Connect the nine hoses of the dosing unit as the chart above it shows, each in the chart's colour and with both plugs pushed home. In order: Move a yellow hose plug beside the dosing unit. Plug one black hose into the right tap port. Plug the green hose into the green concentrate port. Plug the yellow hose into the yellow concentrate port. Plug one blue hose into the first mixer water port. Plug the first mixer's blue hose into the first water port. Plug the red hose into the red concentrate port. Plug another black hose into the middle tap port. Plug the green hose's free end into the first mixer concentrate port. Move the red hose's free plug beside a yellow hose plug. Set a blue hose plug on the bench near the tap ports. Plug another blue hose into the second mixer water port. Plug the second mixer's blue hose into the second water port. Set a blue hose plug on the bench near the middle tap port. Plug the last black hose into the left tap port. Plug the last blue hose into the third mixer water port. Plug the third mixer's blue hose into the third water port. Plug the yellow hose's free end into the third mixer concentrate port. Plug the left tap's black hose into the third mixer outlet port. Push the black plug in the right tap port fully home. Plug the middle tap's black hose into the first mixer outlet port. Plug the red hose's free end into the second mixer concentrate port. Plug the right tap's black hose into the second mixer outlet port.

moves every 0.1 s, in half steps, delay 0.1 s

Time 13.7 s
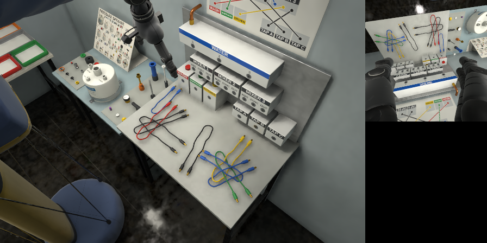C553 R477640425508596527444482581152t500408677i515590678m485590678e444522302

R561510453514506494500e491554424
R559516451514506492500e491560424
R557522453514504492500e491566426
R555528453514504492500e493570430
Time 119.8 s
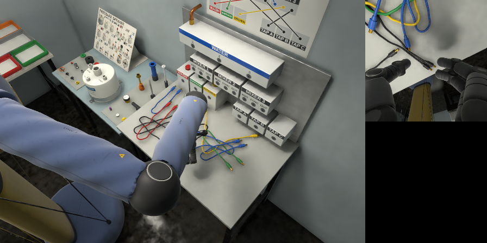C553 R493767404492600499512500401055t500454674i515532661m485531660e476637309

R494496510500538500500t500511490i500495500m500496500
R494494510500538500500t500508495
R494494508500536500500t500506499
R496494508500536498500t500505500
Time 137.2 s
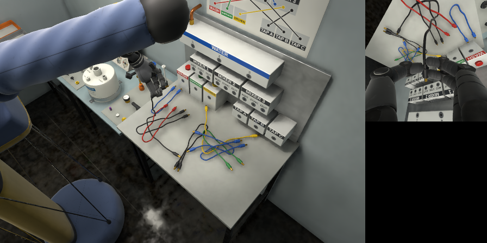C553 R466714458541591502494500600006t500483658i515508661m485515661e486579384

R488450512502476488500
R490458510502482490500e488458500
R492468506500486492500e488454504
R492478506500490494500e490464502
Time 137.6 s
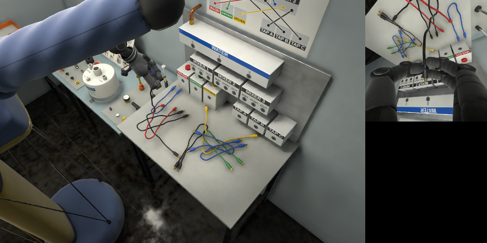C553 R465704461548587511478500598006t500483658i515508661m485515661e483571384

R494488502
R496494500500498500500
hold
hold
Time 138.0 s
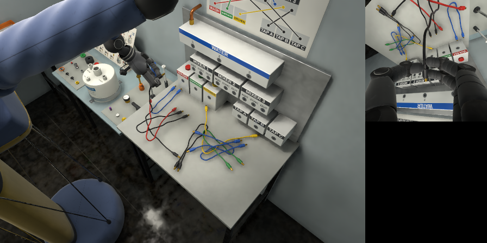C553 R465702461549586513474500597006t500483658i515508661m485515661e481565386

hold
hold
hold
hold
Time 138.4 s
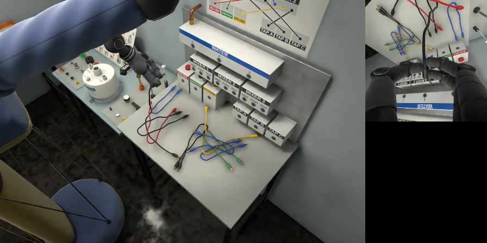C553 R465702461549586513474500597006t500483658i515508661m485515661e482565386

hold
hold
hold
hold
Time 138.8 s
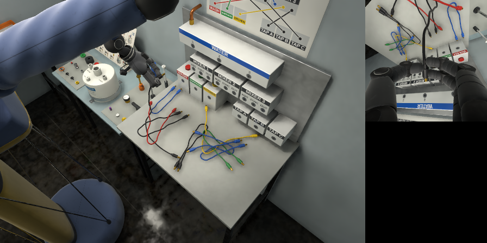C553 R465702461549586513474500597006t500483658i515508661m485515661e482565386

hold
hold
hold
hold
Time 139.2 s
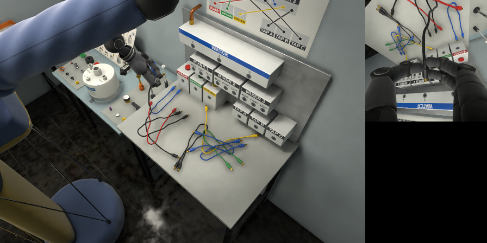C553 R465702461549586513474500597006t500483658i515508661m485515661e482565386

hold
hold
hold
hold
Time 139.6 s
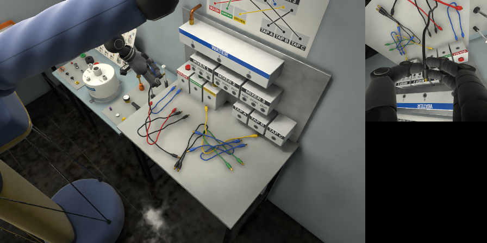C553 R465702461549586513474500597006t500483658i515508661m485515661e482565386

hold
hold
R496492500500498502500
R498486500500496504500
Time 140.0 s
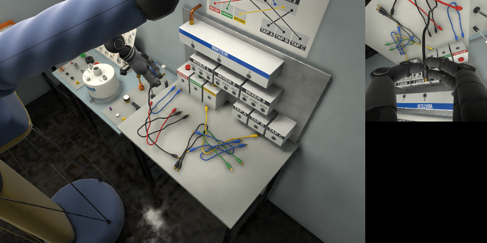C553 R465702461549586513474500597006t500483658i515508661m485515661e482565386

R500480500498494506500
R500476500496492508500e503490452
R500468502496490512500
R502462504496488514500
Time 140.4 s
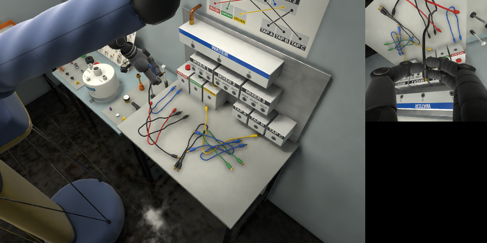C553 R465699461544589514469500595006t500483658i515508661m485515661e482564379

R504458502496486514500
R502460500496486514500
R502458500494488514500
R502460502494488514500e495486458
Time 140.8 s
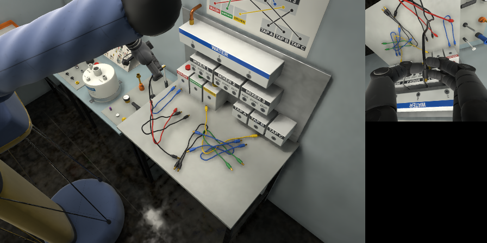C553 R466691461533593515460500592006t500483658i515508661m485515661e482561366

R502460504494486512500
R502460502494486512500
R502462500492488514500
R502460500492488512500
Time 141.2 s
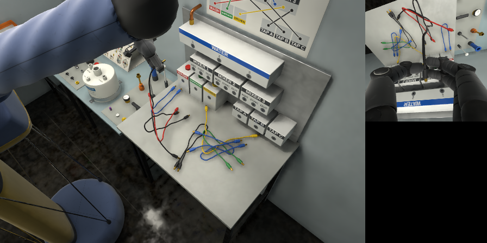C553 R467683462523596513451500587005t500483658i515508661m485515661e481557358

R504460500492486512500
R504460502492486512500
R502460502492488512500
R502462502490488512500e492484498
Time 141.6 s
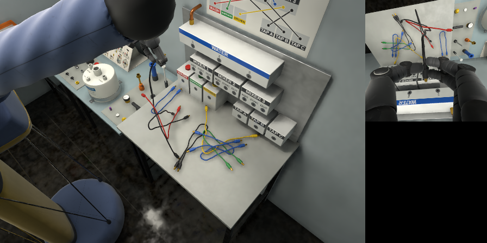C553 R468675461513599510443499582005t500483658i515508661m485515661e480555354

R502468500492490510500
R500472500492492508500
R500476500494494506500
R500482500496494504500
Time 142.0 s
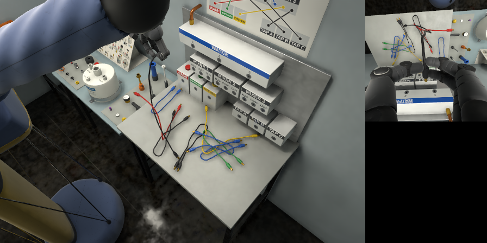C553 R469669461506600505437500578005t500483658i515508661m485515661e478551354

hold
hold
hold
hold
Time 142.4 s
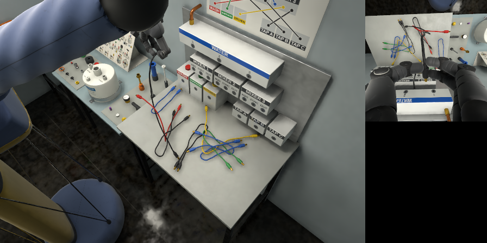C553 R469668461504600504436500577005t500483658i515507661m485515661e478551355

hold
R496498502
hold
R496498500
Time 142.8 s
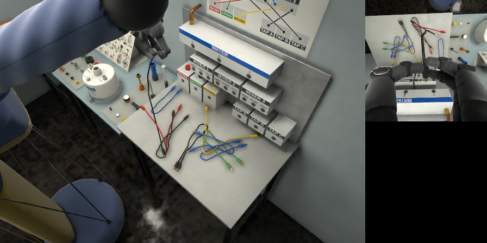C553 R469668461504600504436500577005t500483658i515507661m485515661e478551355

hold
hold
hold
hold
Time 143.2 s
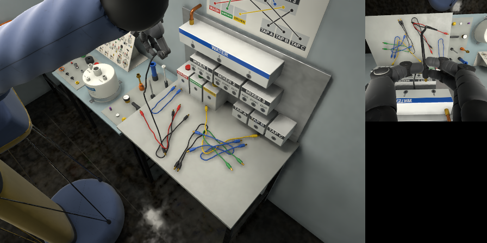C553 R469668461504600504436500577005t500483658i515507661m485515661e478551355

hold
R496492500
R498488500
R500480500
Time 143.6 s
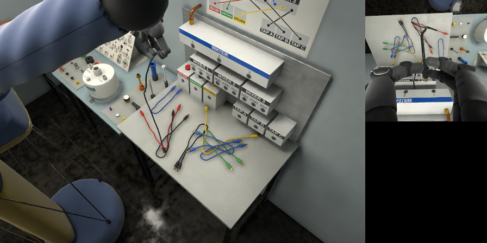C553 R469667461504600504436500577005t500483658i515507661m485515661e478551355

R500474500
R500466500e494486494
R500462498
R502460498498500500500
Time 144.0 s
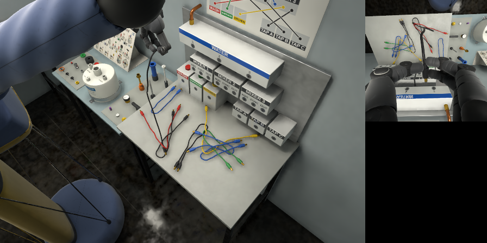C553 R470662461504600504436500577005t500483658i515507661m485515661e477548354

R500462498t500508496i500493495m500492496
R502462500
R502462500
R502460500e490480492
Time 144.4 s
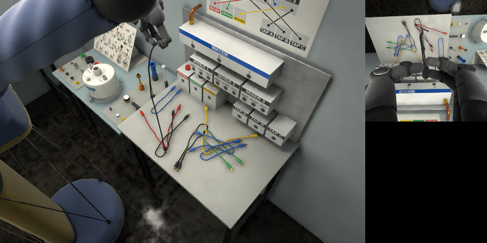C553 R472654461504600504436500577006t500483658i515508661m485515661e475545352

R502460498e482464494
R500460498t500509496i500492495m500491496e476456494
R500460498t500510495i500491495m500490495
R502458498t500511494i500490494m500489495e486480494
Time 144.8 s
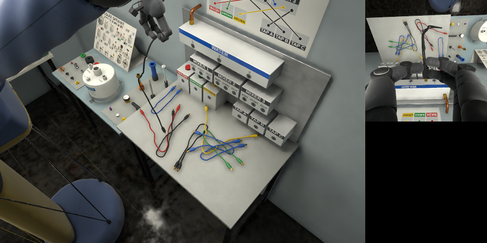C553 R473646460504600504436500577006t500483658i515508661m485515661e471537351

R504460498
R504466500t500508496i500493496m500492496
R502470502
R500478502
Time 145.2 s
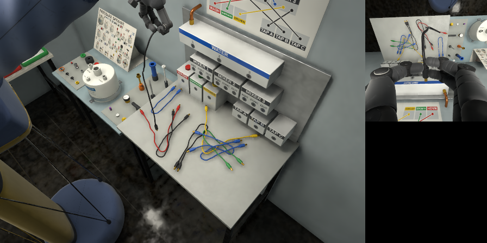C553 R474639460504600504436500577005t500483658i515507661m485515661e468533350

R496484500
R496490500
hold
hold
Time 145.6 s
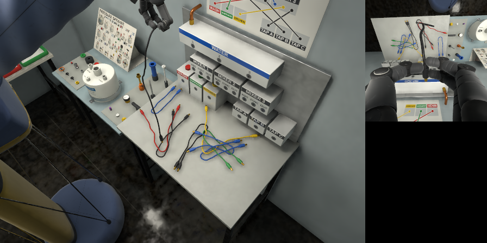C553 R474636460504600503436500577006t500483658i515508661m485515661e467532350

hold
hold
hold
hold
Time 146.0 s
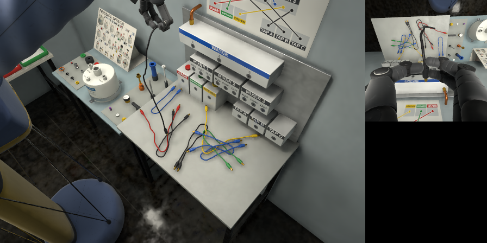C553 R475637460504600503436500577006t500483658i515508661m485515661e467532350

hold
hold
hold
hold
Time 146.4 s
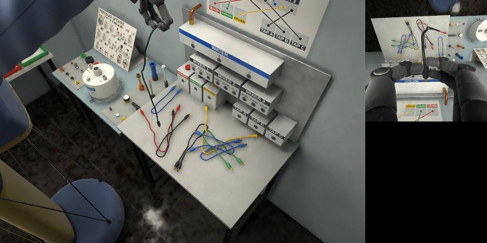C553 R474637460504600503436500577006t500483658i515508661m485515661e467532350

hold
hold
hold
hold
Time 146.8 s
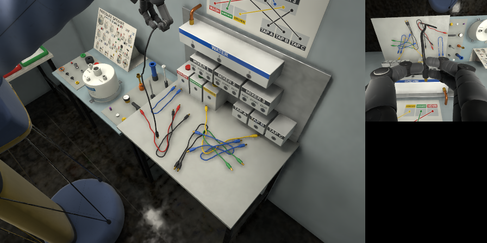C553 R474637460504600503436500577006t500483658i515508661m485515661e467532350

hold
hold
hold
hold
